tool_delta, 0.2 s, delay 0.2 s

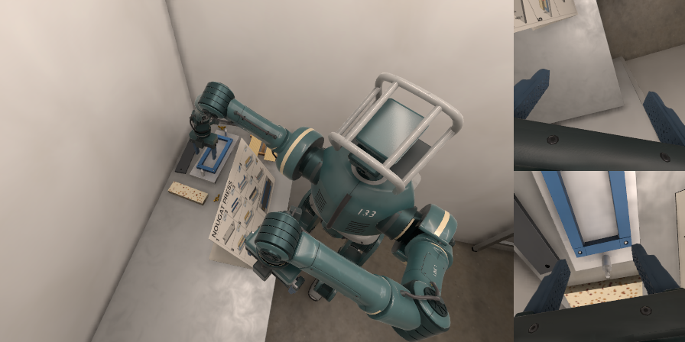R -225 959 728, -5 99 -12, 94 0 -35, 73. L 35 618 149, 0 100 0, 74 0 -67, 110. Base. Camera 1073, 0 83 55, 100 0 0

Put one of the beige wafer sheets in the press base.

R507503500498503496500 L500500500 B500500500
